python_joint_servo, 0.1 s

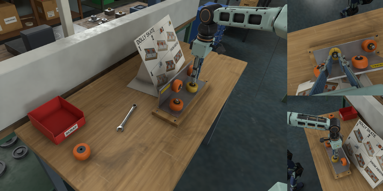R joints -96 -58 -130 60 -42 78 159, 336 -559 117, 0 0 -100, 34 94 0, 23. Torso joints 380. Camera 408 220 615, 16 -74 -65, -97 -25 5
arm.servo_j([-1.680, -1.013, -2.275, 1.048, -0.727, 1.359, 2.771])
arm.gripper.move(0.023)
torso.move(0.380)

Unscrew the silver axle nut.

arm.servo_j([-1.686, -1.022, -2.290, 1.048, -0.723, 1.344, 2.830])
